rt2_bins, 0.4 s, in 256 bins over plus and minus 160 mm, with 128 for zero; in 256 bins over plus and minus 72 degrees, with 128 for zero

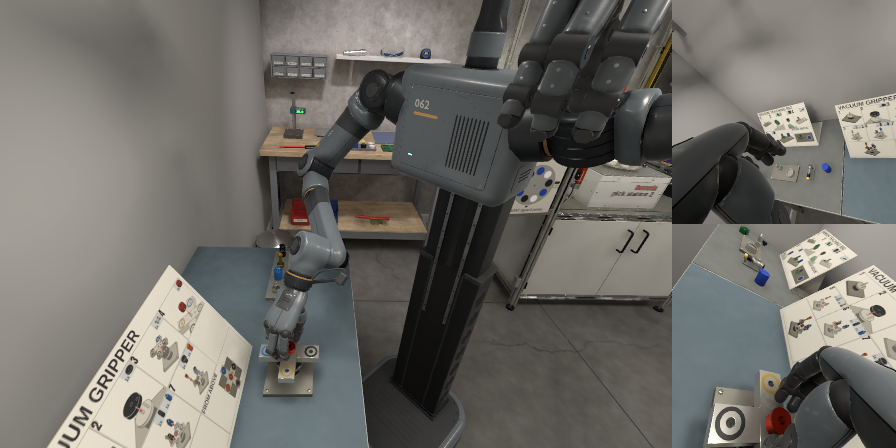R 481 -73 95, 0 -1 -100, 94 33 0, 34, tips 17 21 123, 26 71 125, 6 71 125, -13 41 63. L 434 256 660, 0 0 -100, -100 0 0, 96, tips 17 13 122, 29 -106 123, 6 -107 125, -18 -107 121. Base. Camera 743 333 700, -59 -62 -51, -74 67 4

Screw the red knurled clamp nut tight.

0 127 128 128 128 127 198 169 128 128 128 128 128 128 128 128 128 128 128 128 128 128 128 128 128 128 0 128 128 128 128 128 128 128 128 128 128 128 128 128 128 128
